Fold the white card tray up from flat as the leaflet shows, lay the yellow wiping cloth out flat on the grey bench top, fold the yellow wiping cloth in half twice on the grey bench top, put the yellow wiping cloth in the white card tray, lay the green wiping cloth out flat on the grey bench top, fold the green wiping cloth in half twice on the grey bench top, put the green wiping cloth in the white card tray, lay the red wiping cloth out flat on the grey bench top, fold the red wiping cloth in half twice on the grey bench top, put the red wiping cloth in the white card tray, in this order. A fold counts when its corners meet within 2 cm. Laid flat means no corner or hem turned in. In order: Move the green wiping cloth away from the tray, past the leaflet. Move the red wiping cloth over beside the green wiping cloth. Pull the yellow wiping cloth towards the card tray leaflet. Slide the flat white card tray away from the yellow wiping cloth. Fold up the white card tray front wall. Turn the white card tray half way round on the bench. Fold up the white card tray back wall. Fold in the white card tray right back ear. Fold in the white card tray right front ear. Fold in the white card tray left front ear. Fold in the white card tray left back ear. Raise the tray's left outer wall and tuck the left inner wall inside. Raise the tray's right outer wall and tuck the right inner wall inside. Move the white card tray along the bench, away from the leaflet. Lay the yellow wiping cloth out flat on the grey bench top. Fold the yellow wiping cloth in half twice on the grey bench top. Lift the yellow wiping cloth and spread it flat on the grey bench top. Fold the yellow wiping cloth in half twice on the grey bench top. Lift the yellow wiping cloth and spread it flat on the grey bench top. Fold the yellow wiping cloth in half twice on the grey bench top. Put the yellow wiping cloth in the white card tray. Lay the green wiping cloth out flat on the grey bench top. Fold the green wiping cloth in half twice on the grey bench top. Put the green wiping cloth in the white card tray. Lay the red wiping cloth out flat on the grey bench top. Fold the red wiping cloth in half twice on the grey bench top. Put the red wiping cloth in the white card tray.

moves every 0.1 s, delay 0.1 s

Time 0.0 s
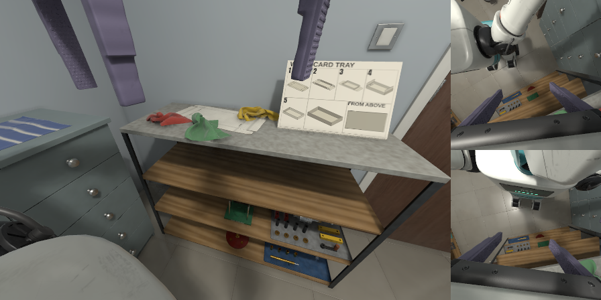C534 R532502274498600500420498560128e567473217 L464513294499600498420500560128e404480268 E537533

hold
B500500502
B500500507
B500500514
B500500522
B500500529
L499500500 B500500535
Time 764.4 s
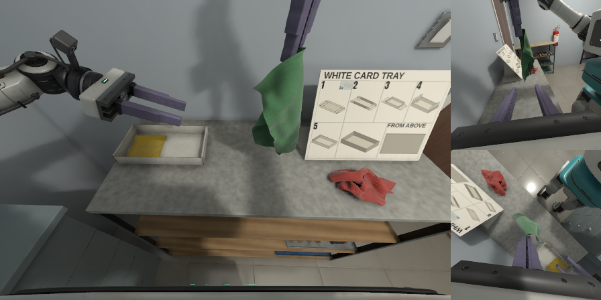C549 R531522325499600497417498445002e584486279 L480551328594533500499501400050e375535260 E500549

L523480497500500504497
L523481498500500504507
L522483498500500504500
L521486498500500504500
L520488498500500504500e510484510
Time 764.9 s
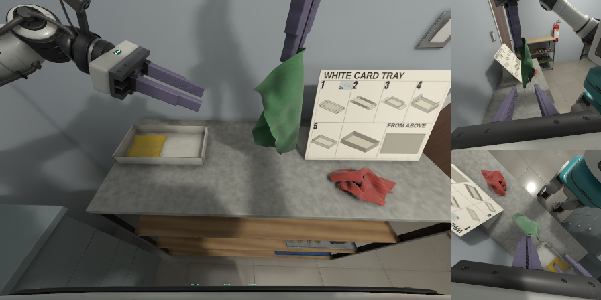C549 R531522325499600497417498445002e583486279 L491542326592540499499501400047e380528267 E500549

L519490498500500503500
L518492498500500503493
L518494497500500503500
L517494497500499502500
L517495498500499502500
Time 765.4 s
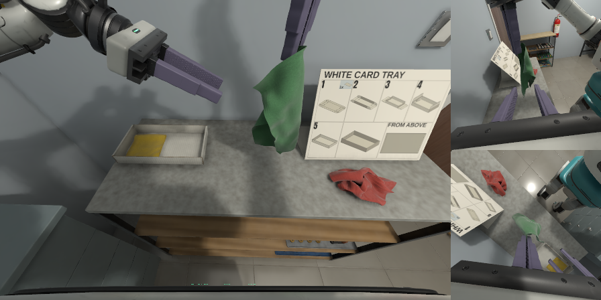C549 R531522325499600497417498445002e583486279 L503536325589546499499500400046e385521273 E500549

L516496499500500503500
L515497499500500503500
L514498499501500503500
L509500499
L503500499500500500500
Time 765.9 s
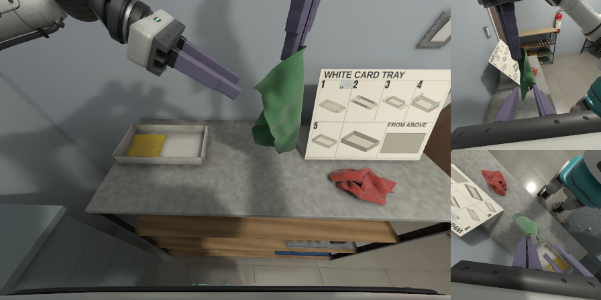C549 R531522325499600497417498445002e583486279 L511534324586551500499501400040e391516277 E500549

hold
hold
hold
hold
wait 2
L510500500
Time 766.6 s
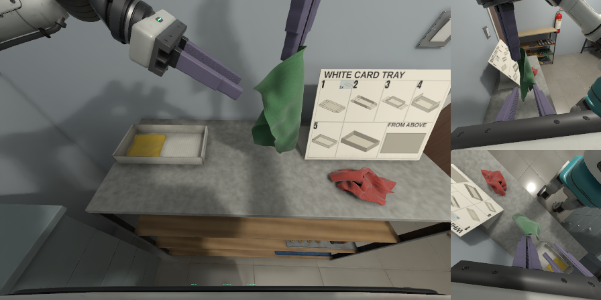C549 R531522325499600497417498445002e583486279 L511534324586551500499501400040e392516278 E500549

L520500500
L523501499
L520501498500500500496
L516500498
L512500499e508494504
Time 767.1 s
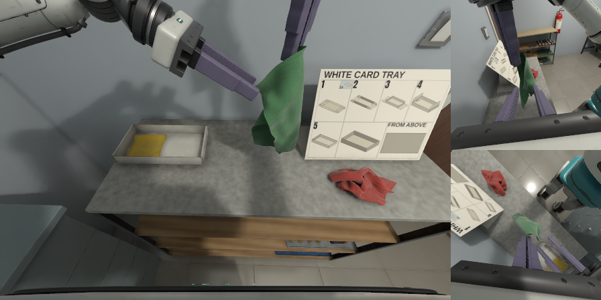C549 R531522325499600497417498445002e583486279 L520535324586551499499500400040e397514282 E500549

L508501500500500500506
L505501500
hold
hold
L500499500500500500464
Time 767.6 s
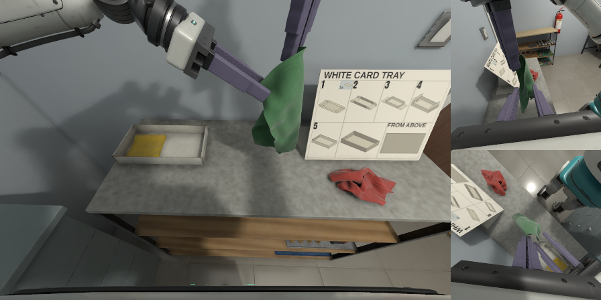C549 R531522325499600497417498445002e583486279 L524535323586551499499500400036e400513283 E500549

hold
L500500500
hold
hold
hold
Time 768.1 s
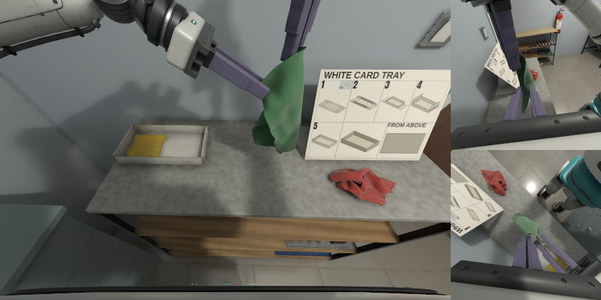C549 R531522325499600497417498445002e583486279 L524535323586551499499500400019e400513283 E500549

hold
hold
hold
hold
hold
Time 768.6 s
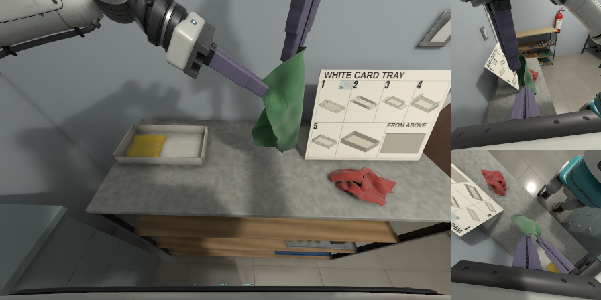C549 R531522325499600497417498445002e583486279 L524535323586551499499500400002e400513283 E500549

hold
hold
hold
hold
hold
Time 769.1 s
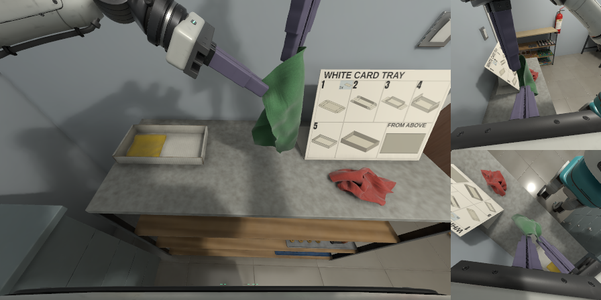C549 R531522325499600497417498445002e583486279 L524535323586551499499500400002e400513283 E500549

hold
hold
hold
R500500499499507502500 L499498500
R500500498497514505500 L498496499
R500500498497517506500 L497495499500500501500
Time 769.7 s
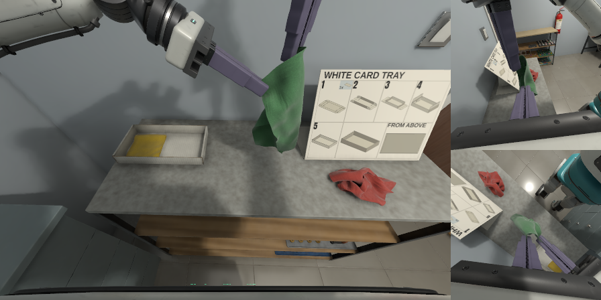C549 R531522325497600497413496451002e584486279 L524535323586551499499500400002e400513283 E500549

R500500498497517506500 L497496499
R500500498496517506500e510499497 L496496500500500501500
R499501499496517506500 L496496500
R499501499497517506500 L497496500500500501500
R500501499497517506500 L497496499
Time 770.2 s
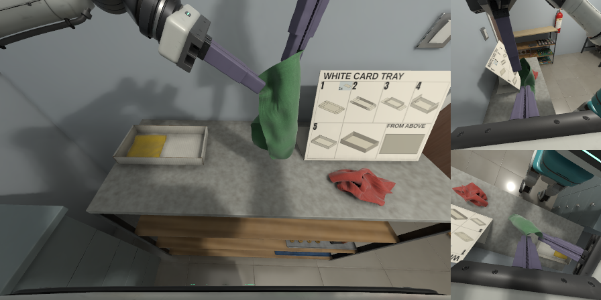C549 R531523324485599493404484479002e589487278 L522533323585552499499500400002e399512282 E500549

R500500500497517506500 L497496499500500501500
R499500499496517506500 L497496499500500501500
R499501499496517506500 L497496500500500501500
R500501499497517506500 L497496501500500501500
R500500499497517506500 L498497500
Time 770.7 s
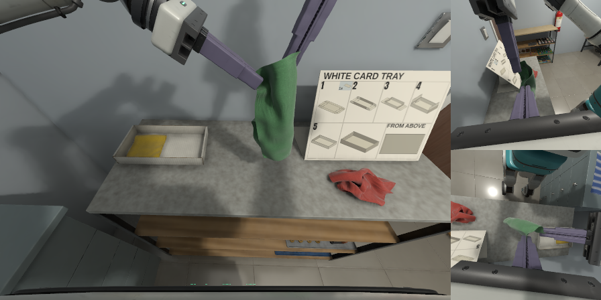C549 R531523324471596494405472515002e595489276 L520531323584554499499500400002e399510281 E500549

R500500499497517506500e513500490 L498497499500500501500
R500500499497517506500 L498496500
R500500499496516506500 L498496500500500501500
R500500499494515505500 L498496500
R500500499492515505500 L497497500500500502500
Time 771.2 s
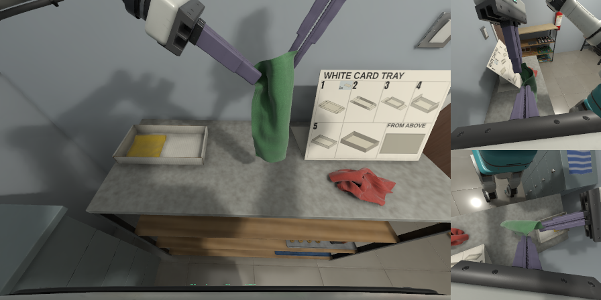C549 R531523324460592499418465545002e603490272 L519529323583555499499500400002e399509281 E500549

R500500499492514505500 L497497500500500502500
R500501498492514505500 L498497500501500502500
R500501498491514504500 L498497499500500502500
R500500498491514504500 L497497499500500502500
R500500498491514505500 L497497500500500502500
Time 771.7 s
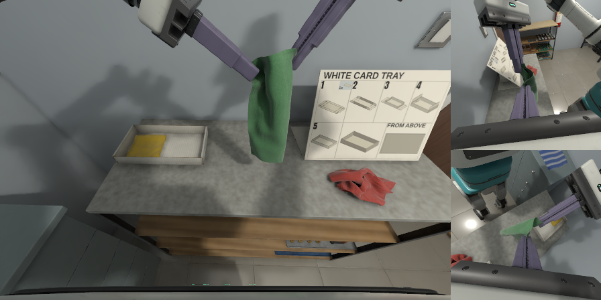C549 R531523323452588497437468571002e606492270 L518527323581558500499501400002e399507280 E500549

R500501498491514505500e508501494 L498497501500500502500
R500501498491514505500 L499498500
R499500498492514505500 L498499500500500502500
R499501498492514505500 L497498500
R500501498491514505500 L498498500500500502500
